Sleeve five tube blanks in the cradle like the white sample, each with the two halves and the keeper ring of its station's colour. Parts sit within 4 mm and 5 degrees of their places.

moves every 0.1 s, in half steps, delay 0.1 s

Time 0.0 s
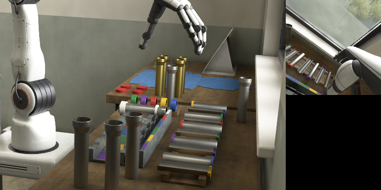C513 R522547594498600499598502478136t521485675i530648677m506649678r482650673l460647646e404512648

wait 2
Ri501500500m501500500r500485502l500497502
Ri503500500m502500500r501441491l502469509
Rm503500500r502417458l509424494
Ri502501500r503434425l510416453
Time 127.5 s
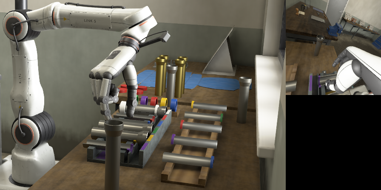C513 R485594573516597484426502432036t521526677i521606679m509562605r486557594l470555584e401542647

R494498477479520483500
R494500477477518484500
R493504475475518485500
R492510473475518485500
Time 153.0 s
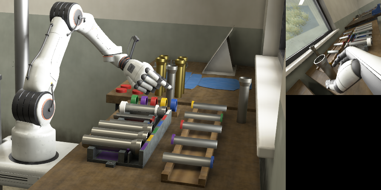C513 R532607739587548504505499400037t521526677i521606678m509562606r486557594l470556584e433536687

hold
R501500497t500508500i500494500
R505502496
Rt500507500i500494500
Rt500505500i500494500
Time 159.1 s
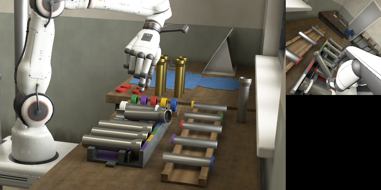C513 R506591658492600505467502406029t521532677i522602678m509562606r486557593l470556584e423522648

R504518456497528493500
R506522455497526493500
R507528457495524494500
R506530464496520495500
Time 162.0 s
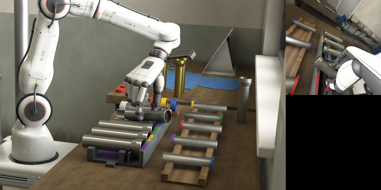C513 R508612644500600503440502420031t521530677i522603678m509562606r486557593l470556584e428522647

Rt500501500i499499500
Rt500506500i499494500
Ri500494500
Rt500505500i500493500
Rt500504500i500493500
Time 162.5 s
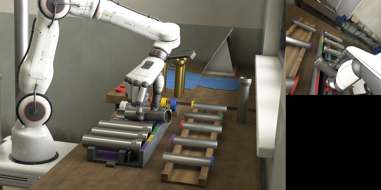C513 R508612644500600503440502420022t521536677i522597678m509561606r486557593l470556584e428522647

Rt500504500i500493500
Rt500504500i500493500
Rt500500499i500497499
Rt500508498i501489497m500500498r500500498l500500499
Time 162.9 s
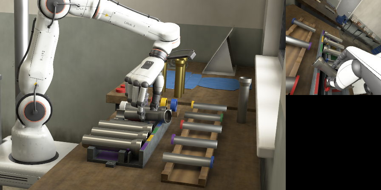C513 R508612644500600503440502420018t521538677i522592679m509561606r486557593l470556584e428522647

Rt501517495i502482494m500499495r500500496l501500496
Rt502524494i503478493r500500496l501501496
Rm500500495r500500496l501501496
Rm500500495r500501496l501501496
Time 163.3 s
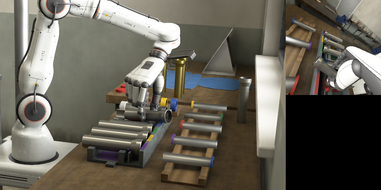C513 R508613644500600503440502420015t521539676i522590678m509561600r486557589l470556580e428522647

Rm500500495r500501496
Rm500500496r500501496l500501497
Rm500500496r500501496l500501497
Rm500500496r500501496l500501497
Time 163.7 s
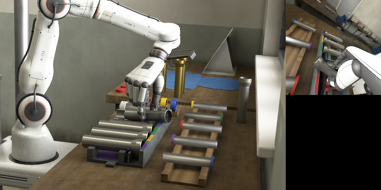C513 R508613644500600503440502420015t521539676i522590678m509561594r486558584l470558576e428522647

Rm500501496r500501497l500501497
hold
Rm500502498r500502498l500501499
hold
hold
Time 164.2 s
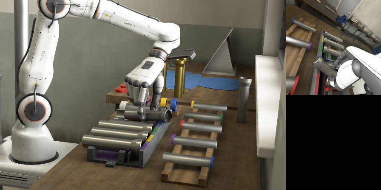C513 R508613644500600503440502420016t521539676i522590678m509564590r486561580l469559572e428522647

hold
hold
R497498499
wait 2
R497498499
hold
R497494497
R495488494499500503500
R495482489
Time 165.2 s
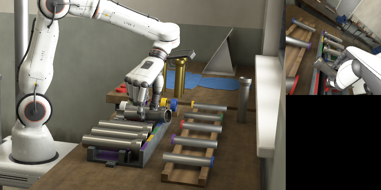C513 R507612643499600503440502420016t521539676i522590678m509564590r486561580l469559572e428522647

R494480487500498500500
R492474488503494501500
R490470492502492504500
R482478491501488506500
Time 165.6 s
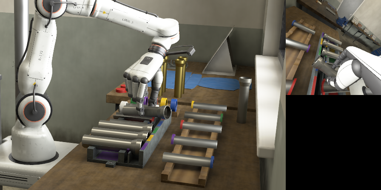C513 R506607641498600504443502418016t521539676i522590678m509564590r486561580l469560572e425522646

R475488489501484511500
R473492488501482513500
R473494488501480511500
R473498488501482511500
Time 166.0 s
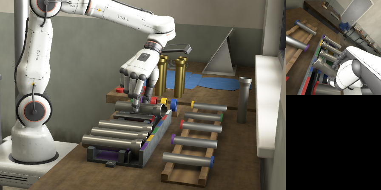C513 R500605639489599504455499411016t521539676i522590678m509564590r486561580l469560572e420521645

R473498488500482509500
R479502488500482509500
R485506487501484506500
R491510489500486504500
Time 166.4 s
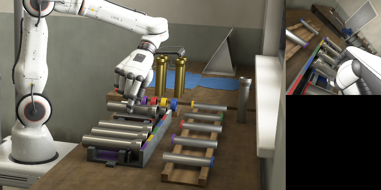C513 R495606636483598503468497405016t521539676i522590678m509564590r486561580l469560572e415521644

R493508490500488504500
R497506493501490502500
R497502495501494502500
hold
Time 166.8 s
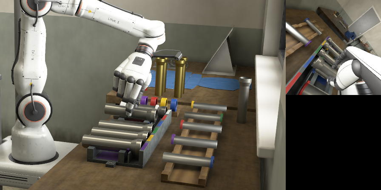C513 R494608635480598502475497403016t521539676i522590678m509564590r486561580l469560572e414521643

R499498498
hold
hold
hold
hold
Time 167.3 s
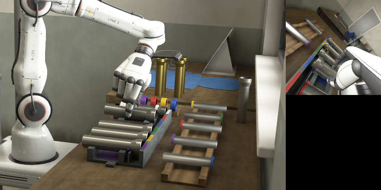C513 R494608635480598502475496403016t521539676i522590678m509564590r486561580l469560572e414521643

hold
R500498500
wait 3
R499498498
R501500497
R501502497499498498500
R501504497501498497500
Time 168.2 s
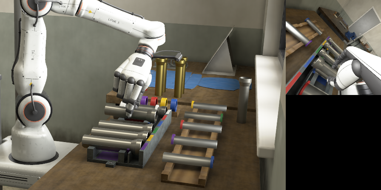C513 R495609635480598501476496403016t521539676i522590678m509564590r486561580l469560572e414521643

R499506498501500497500
R499508498
R500508500499500498500
R500510500
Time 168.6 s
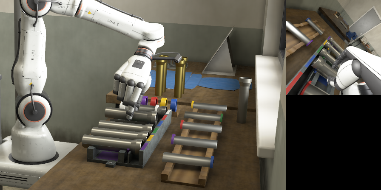C513 R495611634482598501476497403016t521539676i522590678m509564590r486561580l469560572e414521643

R500510500
R501508497
R503506497
R505504496
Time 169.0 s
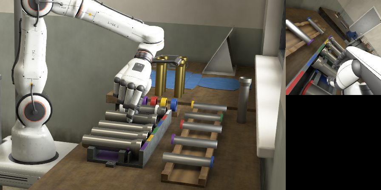C513 R495613634482598501476497403016t521539676i522590678m509564590r486561580l469560572e415521644

R505500497
R504496498
R502496499
hold
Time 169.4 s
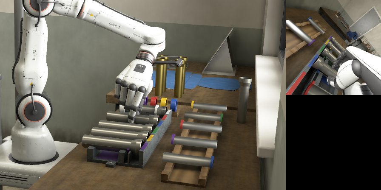C513 R496614634482598501476497403016t521539676i522590678m509564590r486561580l469560572e416521644

hold
hold
R499498498
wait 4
Rt502514497i502487497
Rt500502500i500498500
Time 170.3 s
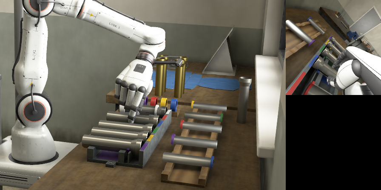C513 R496614634482598501476497403017t521539676i522590678m509564590r486561580l469560572e416521644

Rt500499500i500501500
Rt500499500
R497500499t500498500i500502500
Rt500498500i500503500
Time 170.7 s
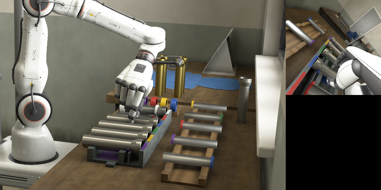C513 R496613634482598501476497403019t521537677i522591678m509564590r486561580l469560572e416521644

Rt500493500i500508500m500498504r500499502l500498503
Rm500497506r500495505l501497504
Rt501498500m500499510r500498508l501497508
Rt501502500i500502500m499500509r500499505
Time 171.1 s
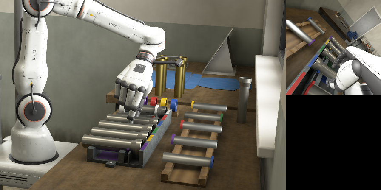C513 R496614634482598501476497403028t521531677i522599678m509561595r486557584l469557576e416521644

Rt500502500m499501508r500500503l500499505
Rm500500503r500500503
Rm500501503r500500503l500500503
Rr500500503
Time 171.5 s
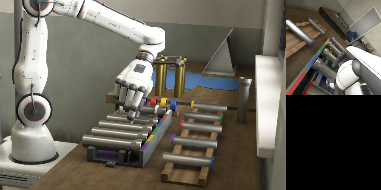C513 R496614634482598501476497403027t521532677i522601678m509561603r486557590l469555582e416521644

Rr500500503
Rm500500501r500500503
hold
R499496498
R499490498
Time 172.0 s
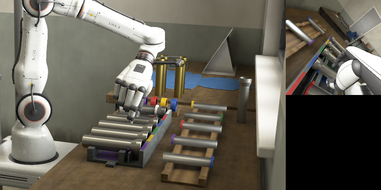C513 R496614634482598501476497403027t521532677i522601678m509562605r486557594l469556584e416521644

R500480500
R500468500
R500468500
hold
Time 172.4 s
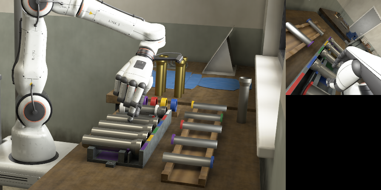C513 R496608634482598501476497403027t521532677i522601678m509562605r486557594l469556584e414521643

R499496498
hold
hold
R499488498t500496500i500504500
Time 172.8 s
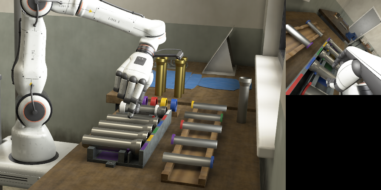C513 R496607634482598501476497403027t521532677i522601678m509562605r486557594l469556584e414521644

R500476500501500497500t500494500i500506500
R500464504499500494500
R507454510498500490500t500497500
R523454522496498482500
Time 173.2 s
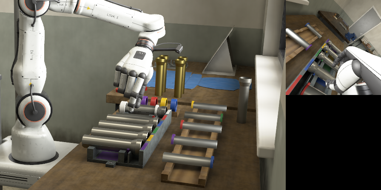C513 R497600635487599500476497403036t521527677i522607678m509562606r486557594l469556584e412521643

R539462533495496476500
R550464541496496471500
R559466546497496469500
R557470547498496468500
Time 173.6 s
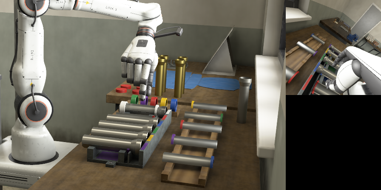C513 R509592644507600496478498402037t521526677i522607678m509562606r486557594l469556584e412521643

R556470549497496466500
R554470546497496466500
R554474541497494466500
R556484545497494466500
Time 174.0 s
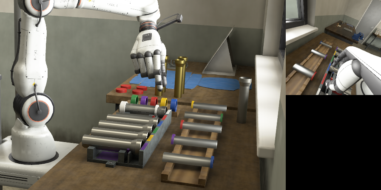C513 R523586654531595494481500402037t521526677i522607678m509562606r486557594l469556584e415521644

R557494551497494470500
R559506556497496475500
R562512557498496477500
R562514557499496478500
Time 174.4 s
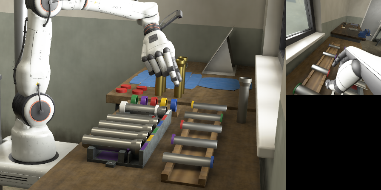C513 R537586666549587492483500401037t521526677i522607678m509562606r486557594l469556584e422522650

R564512557499496478500
R564514557497496479500
R566514558496496478500
R565516556498496477500
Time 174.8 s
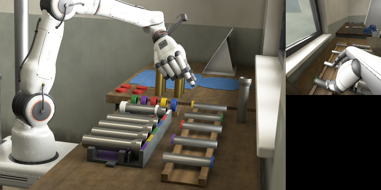C513 R553588679562578490485500401037t521526677i522607678m509562606r486557594l469556584e433525659

R567518555499496478500
R566518549498496477500
R566522542497496475500
R563536526496496471500
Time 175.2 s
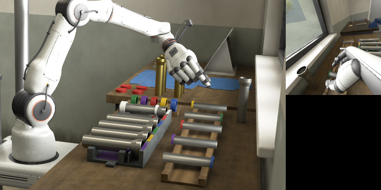C513 R568592690574566490487500401037t521526677i522607678m509562606r486557594l469556584e444531669

R563552508497496469500
R562554496496498473500
R559548490497498479500
R552534489499498487500
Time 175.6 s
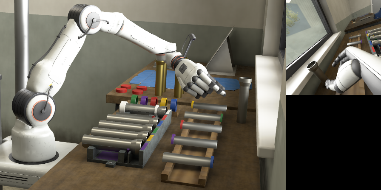C513 R583602691585551489488499401037t521526677i522607678m509562606r486557594l469556584e454538675

R546524485
R534512489
R522510490
R512504492
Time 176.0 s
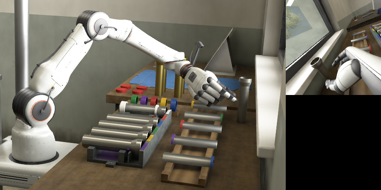C513 R591606689586549489488499401037t521526677i522607678m509562606r486557594l469556584e459542676

hold
hold
hold
hold
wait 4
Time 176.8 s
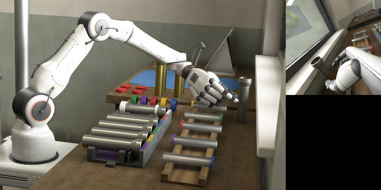C513 R592606689586549489488499401037t521526677i522607678m509562606r486557594l469556584e460542676

R499498498
R504498498
R508498498
R509500496
R507500497
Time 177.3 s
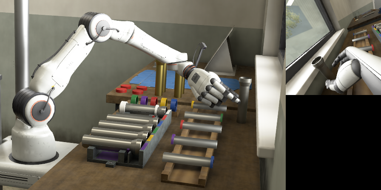C513 R594606689586549489488499401037t521526677i522607678m509562606r486557594l469556584e461543676

R507500497501500497500
R507498497
R509498496
R510498498
